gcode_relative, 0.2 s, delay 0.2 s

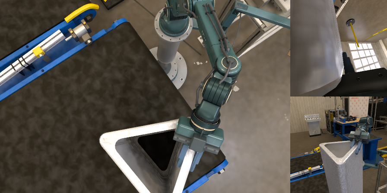R 586 86 1394, 80 -10 -59, 14 99 3, 22. Camera 547 -29 2141, -15 -3 -99, -18 98 0

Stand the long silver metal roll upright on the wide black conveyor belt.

G91 G1 X-0.1 Y0.7 Z4.0 A0.0 B0.0 C0.0 S0.1
